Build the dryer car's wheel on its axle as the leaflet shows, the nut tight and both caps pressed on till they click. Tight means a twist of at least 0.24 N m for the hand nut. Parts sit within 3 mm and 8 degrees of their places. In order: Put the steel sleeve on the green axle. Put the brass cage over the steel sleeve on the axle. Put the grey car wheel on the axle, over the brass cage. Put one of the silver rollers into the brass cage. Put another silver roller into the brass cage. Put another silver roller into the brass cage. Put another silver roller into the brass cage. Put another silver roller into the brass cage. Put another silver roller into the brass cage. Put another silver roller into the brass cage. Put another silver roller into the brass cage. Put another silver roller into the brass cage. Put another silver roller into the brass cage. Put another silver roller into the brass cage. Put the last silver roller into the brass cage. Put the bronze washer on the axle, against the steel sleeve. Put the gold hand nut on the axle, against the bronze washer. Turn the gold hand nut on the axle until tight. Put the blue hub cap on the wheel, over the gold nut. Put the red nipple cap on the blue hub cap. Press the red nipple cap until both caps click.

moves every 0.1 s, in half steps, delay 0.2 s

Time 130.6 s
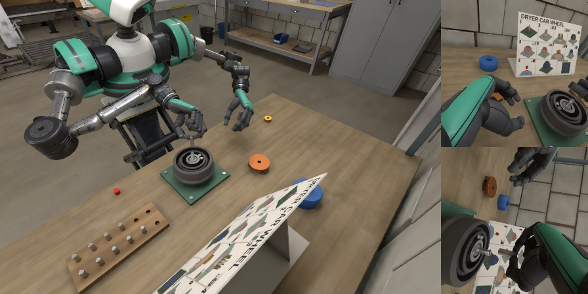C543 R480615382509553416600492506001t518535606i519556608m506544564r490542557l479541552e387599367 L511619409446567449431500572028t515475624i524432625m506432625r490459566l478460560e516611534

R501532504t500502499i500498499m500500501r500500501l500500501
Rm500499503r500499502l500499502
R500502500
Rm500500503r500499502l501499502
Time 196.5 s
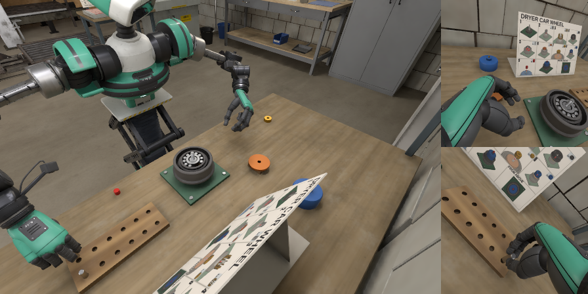C543 R411631306500600500586500448004t516536624i524555625m507555625r490540564l479539559e331582376 L511619409446567449431500572028t515475624i524432625m506432625r490459566l478460560e516611534

R595470593500476500500t500509497i499495498m499493497
R598474596500476500500t500511496i499494498m499493496r500500497l500500498
R599474592500476500500t500512496m499493496r500500497l500500498
R598476589502476501500t500511496l500500498e548500473
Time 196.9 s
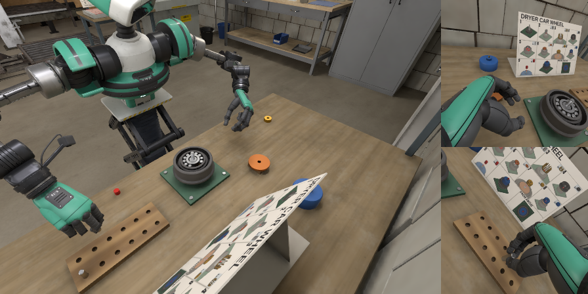C543 R428623322500600500592500462004t516537624i523555625m506555626r491540561l479540555e335582374 L511619409446567449431500572028t515475624i524432625m506432625r490459566l478460560e516611534

R600476590502476501500t500509497i499496499m500495498r499501497l500501498e557498472
R599476592500478500500l500501498e568498471
R600476590501478498500t499509497e574500473
R598474589501476498500m500494497r500501499l500501499e579498475
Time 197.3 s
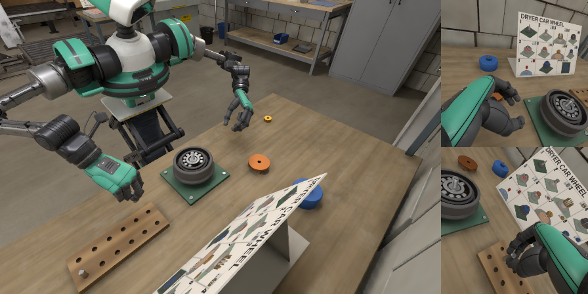C543 R448618340500600500597500477003t516537624i523555625m506555626r490540558l479540553e346582368 L511619409446567449431500572028t515475624i524432625m506432625r490459566l478460560e516611534

R598474589501476498500
R595476591500476500500
R591476589500478500500r500502499l500501499
R580490578500480500500
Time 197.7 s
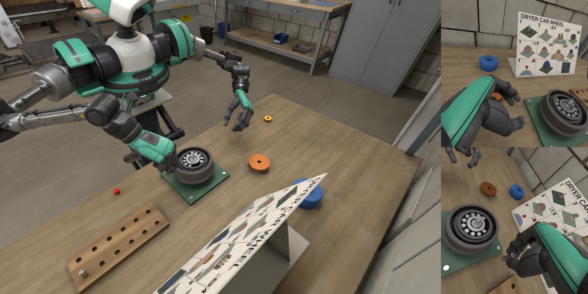C543 R468614358500600500600500493003t516537624i523555625m506555626r490541557l478541551e363582363 L511619409446567449431500572028t515475624i524432625m506432625r490459566l478460560e516611534

R560516557501486498500
R536536532501492498500e531508501
R515540513
R503528503
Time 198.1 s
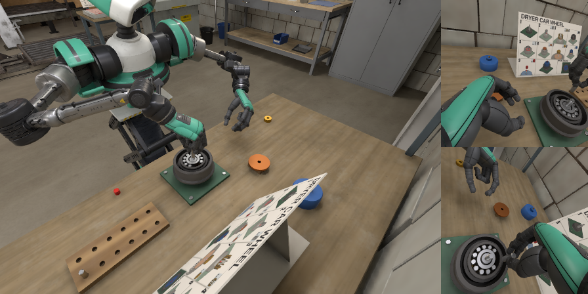C543 R482614373500600500600500506003t516537624i523555625m506555626r490543556l478542551e376583363 L511619409446567449431500572028t515475624i524432625m506432625r490459566l478460560e516611534

R497516501
hold
hold
R499502496
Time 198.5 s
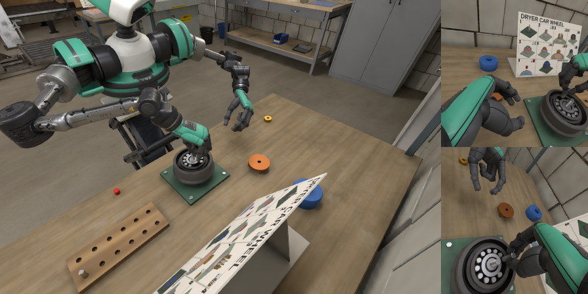C543 R483619373500600500600500506003t516537624i523555625m506555626r490543556l478542551e376584363 L511619409446567449431500572028t515475624i524432625m506432625r490459566l478460560e516611534

R500504494
R500506494t498508498
R501506496
R501506498
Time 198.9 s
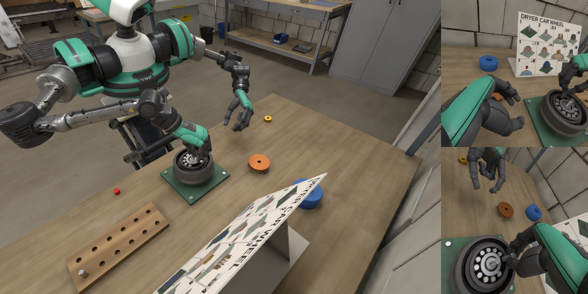C543 R483620372500600500600500506003t516536624i523555625m506555626r490543556l478542551e376584363 L511619409446567449431500572028t515475624i524432625m506432625r490459566l478460560e516611534

R501508498
R500512500
R500516500
R500522500
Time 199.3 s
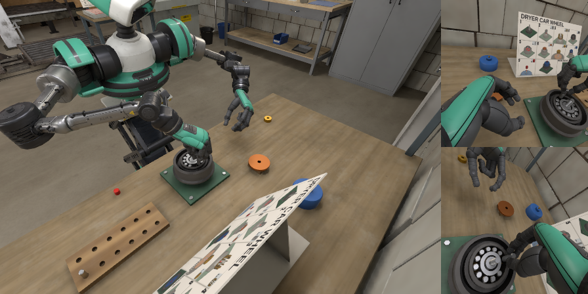C543 R484622372500600500600500506003t515536625i523554625m506555626r490543556l478542551e376585363 L511619409446567449431500572028t515475624i524432625m506432625r490459566l478460560e516611534

R500524500
R500518500
hold
Rt499509497i500498499
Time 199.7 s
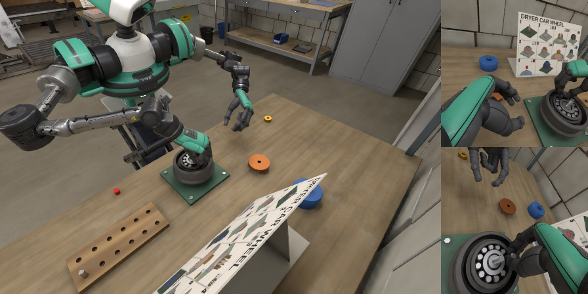C543 R484626372500600500600500506003t515536625i523554625m506555626r490543556l478542551e376587363 L511619409446567449431500572028t515475624i524432625m506432625r490459566l478460560e516611534

Rt499510497m499493497
Rt499512496i500497499
Rt499506498i499498499m500496498
R501496498t500499500i499500500m501500500
